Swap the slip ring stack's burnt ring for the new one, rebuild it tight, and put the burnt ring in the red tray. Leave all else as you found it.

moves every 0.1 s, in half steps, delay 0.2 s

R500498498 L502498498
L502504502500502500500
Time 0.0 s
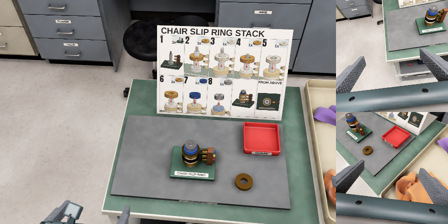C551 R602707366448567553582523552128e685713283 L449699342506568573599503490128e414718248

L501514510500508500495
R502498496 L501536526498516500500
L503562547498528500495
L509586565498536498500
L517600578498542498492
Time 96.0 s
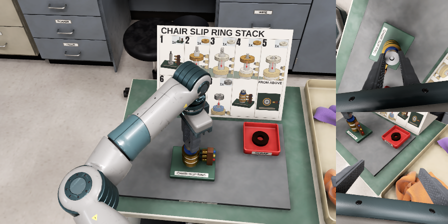C551 R602707366448567553582523552128e685713283 L505723399499600500453499588030e450673336

L500500498500620500500
L500500498500638500500
L500500498500646500500
L500500498500650500500
L500500498500652500500
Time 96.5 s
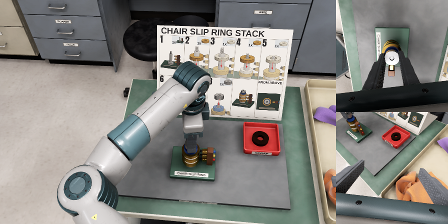C551 R602707366448567553582523552128e685713283 L505723399500600500504500600030e450672336

L500500498500652500500
L500500498500652502500e506490505
L500500498500652502500
L500500498500652502500
L502500498500652502500
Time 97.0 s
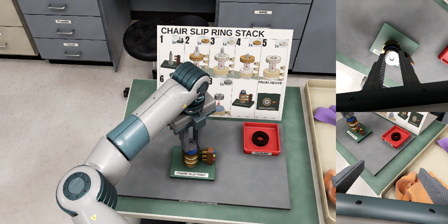C551 R602707366448567553582523552128e685713283 L504724399500600500588500547030e449672335

L502500498500652502500
L502500498500652502500
L502500498500652502500
L502500498500652502500
L502500498502652502500
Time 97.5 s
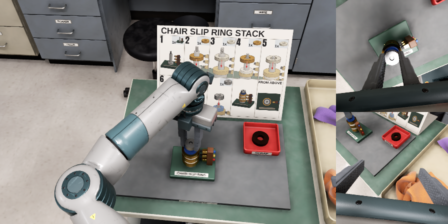C551 R601707366448567553582523552128e685713283 L504724399500600500585500448030e449671335

L502500498502652502500
L502500498502652502500
L502500498502652502500
L502500498502652500500e506494505
L502500498502652500500
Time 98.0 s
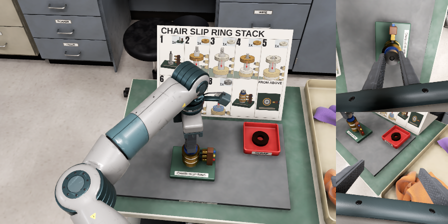C551 R602707366448567553582523552128e685713283 L504724399500600500498500400030e449670335

L502500498502652500500
L502500498502652500500
L502500496502652500500
L502500496502650500500
L502500496500646500500
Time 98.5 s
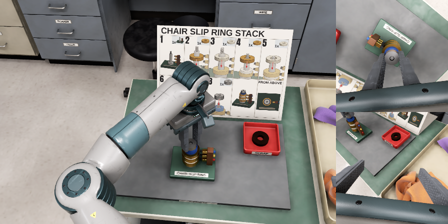C551 R602707366448567553582523552128e685713283 L504724399500600500413500451030e449669335

L502500496500634500500
L502500496500596500500
L502500496500556500500
hold
hold
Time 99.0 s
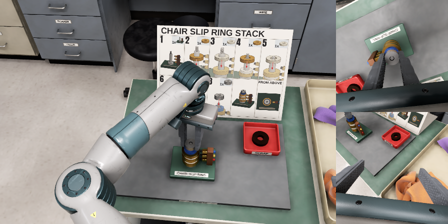C551 R602707366448567553582523552128e685713283 L504724399500600500409500542030e449669335

hold
hold
L500500496500490500514
L500500496500476500513
L500500498502438500500
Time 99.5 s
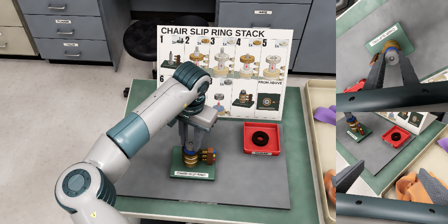C551 R602707366448567553582523552128e685713283 L504724399500600500414500552030e449669335

L502496498502398500500e504500502
L502496498502370500500
L502496498500356498500
L502496498500352498500
L500496496500348498500
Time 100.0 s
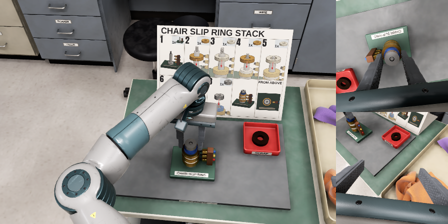C551 R602707366448567553582523552128e685713283 L504724399499600500400499508043e449670335

L500498496500348500500e504496502
L500498496500348500500
L502496498500348500500
L502496498502348500500
L502496498502348500500
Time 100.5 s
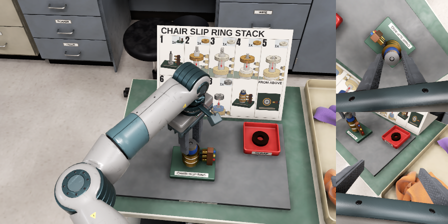C551 R602707366448567553582523552128e685713283 L504724399500600500442500419043e449670335

L502498496502350500500
L500496496500350498500
L500496496500348498500
L500496498500348500500
L500498498500348500500
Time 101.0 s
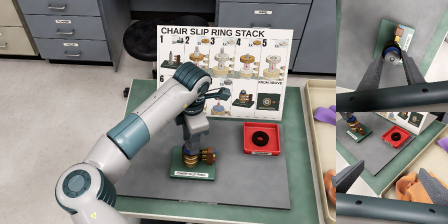C551 R602707366448567553582523552128e685713283 L505724399500600500541500409043e449670335

L502498498500348500500
L502498496502348500500e504502502
L502496496502348500500
L500496496502348500500
L500496498500348500500
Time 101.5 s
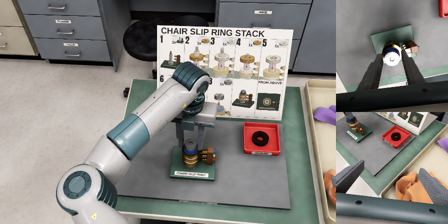C551 R602707366448567553582523552128e685713283 L504724399500600500599500490043e449671336

L500498498500350500500
L502498498500350500500
L502498496500348500500e508502505
L502496496500348500500
L500496496500356500500
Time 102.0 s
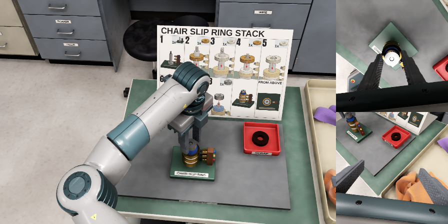C551 R602707366448567553582523552128e685713283 L504724399500600500559500580043e449672336

L500496496500394500500
hold
hold
L502498498500492500476
hold
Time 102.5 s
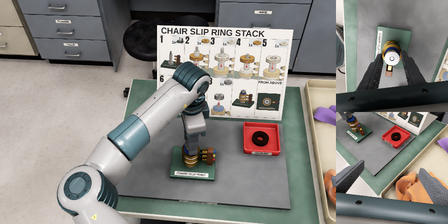C551 R602707366448567553582523552128e685713283 L504724399500600500479500598043e450672336

hold
hold
L500496498502504500500
L500498498502528500500
L500498498500558500500
L500498498500594500500
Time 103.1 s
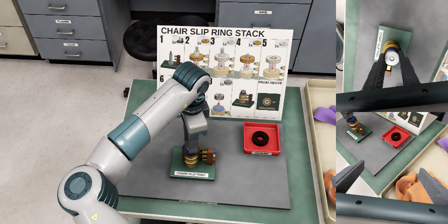C551 R602707366448567553582523552128e685713283 L504724399500600500476500597030e450672336

L500498498500620500500
L502498498500638500500
L502498498500646500500
L502498498500650500500e506492505
L502498498500652500500
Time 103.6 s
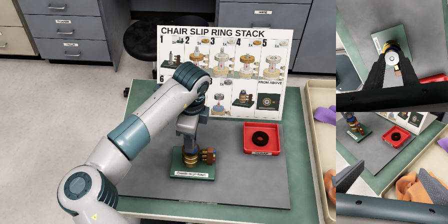C551 R602707366448567553582523552128e685713283 L504724399500600500536500593030e450672336

L500498498500652500500
L500498498500652500500
L500498498500652500500
L500498498500652500500
L502498498500652500500
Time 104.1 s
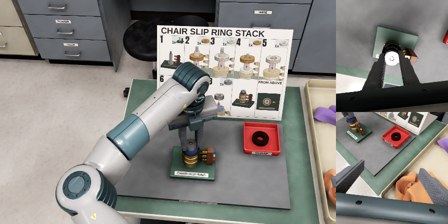C551 R602707366448567553582523552128e685713283 L504724399500600500599500516030e449671335

L502498498500652502500
L502498498500652502500
L502498498500652502500
L502498498500652502500e504492502
L502498498500652502500
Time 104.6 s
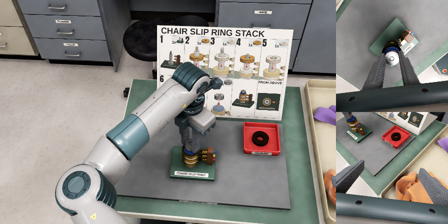C551 R601707366448567553582523552128e685713283 L504724399500600500564500423030e449671335

L502498498500652502500
L502498498500652500500
L502498498500652500500
L502498498500652500500
L502498498502652500500
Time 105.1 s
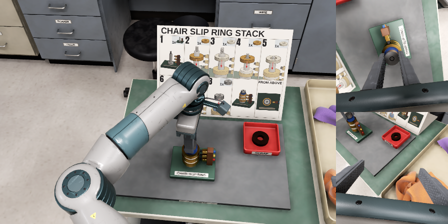C551 R602707366448567553582523552128e685713283 L504724399500600500466500406030e449670335

L502498498502652500500
L502498498500652500500
L502498498502648500500e506494505
L502498498502632500500
L502498498502610500500
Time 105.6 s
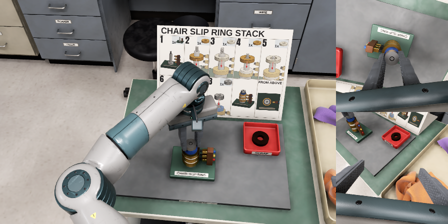C551 R602707366448567553582523552128e685713283 L504724399500600500402500483030e449670335

L502498498500574500500
hold
hold
hold
hold
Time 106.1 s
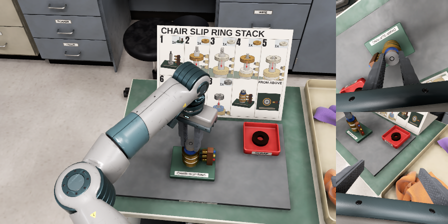C551 R602707366448567553582523552128e685713283 L504724399500600500413500549030e449669335

hold
L500496498502490500514
L500496498502476500513
L500496498502438500500
L502496498502398500500
